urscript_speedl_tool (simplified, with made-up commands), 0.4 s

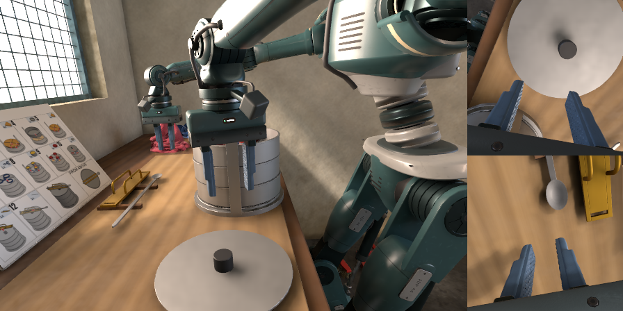R -222 192 822, 0 100 0, -100 0 6, 26. L -16 163 401, 0 100 2, -97 1 -25, 50. Base. Camera 306, -2 28 96, 100 6 0

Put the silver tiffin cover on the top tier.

right: speedl(in_tool([0.000, 0.000, 0.000, 0.00, 0.00, 0.00]), a=5)
right: rq_move(195)
left: speedl(in_tool([0.080, 0.061, 0.113, -0.01, 0.04, 0.10]), a=5)
left: rq_move(138)
set_base([0.000, 0.000, 0.000])
